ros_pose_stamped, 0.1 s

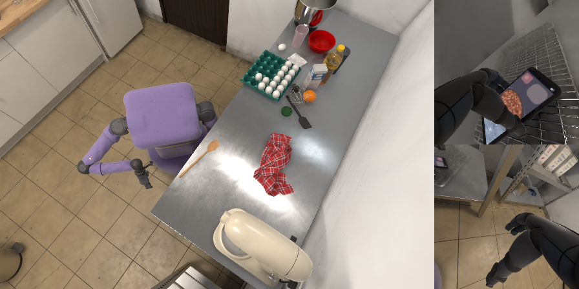R 438 -198 579, -25 0 -97, 97 1 -25, 83, tips 17 -11 104, 26 92 107, 7 92 107. L 609 302 344, -2 1 -100, -49 -87 0, 72, tips 17 6 106, 26 -82 107, 7 -82 107. Camera 917 150 2161, -37 9 -92, 21 98 1
right_pose: {position: {x: 0.4383, y: -0.1976, z: 0.5785}, orientation: {x: -0.699, y: -0.703, z: 0.090, w: 0.092}}
right_gripper: {position: 0.0826}
right_thumb: {thumb_x: 0.0167, thumb_y: -0.0108, thumb_z: 0.1042}
right_index: {index_x: 0.0263, index_y: 0.0918, index_z: 0.1066}
right_middle: {middle_x: 0.0072, middle_y: 0.0918, middle_z: 0.1066}
left_pose: {position: {x: 0.6094, y: 0.3016, z: 0.3444}, orientation: {x: -0.968, y: 0.252, z: 0.013, w: 0.003}}
left_gripper: {position: 0.0718}
left_thumb: {thumb_x: 0.0172, thumb_y: 0.0058, thumb_z: 0.1058}
left_index: {index_x: 0.0263, index_y: -0.0816, index_z: 0.1069}
left_middle: {middle_x: 0.0072, middle_y: -0.0817, middle_z: 0.1069}

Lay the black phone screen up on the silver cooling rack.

right_pose: {position: {x: 0.4382, y: -0.1977, z: 0.5786}, orientation: {x: -0.699, y: -0.703, z: 0.089, w: 0.092}}
left_pose: {position: {x: 0.6095, y: 0.3011, z: 0.3321}, orientation: {x: -0.968, y: 0.253, z: 0.012, w: 0.002}}
left_gripper: {position: 0.0569}
left_thumb: {thumb_x: 0.0176, thumb_y: -0.0111, thumb_z: 0.1087}
left_index: {index_x: 0.0263, index_y: -0.0695, index_z: 0.1069}
left_middle: {middle_x: 0.0072, middle_y: -0.0765, middle_z: 0.1069}
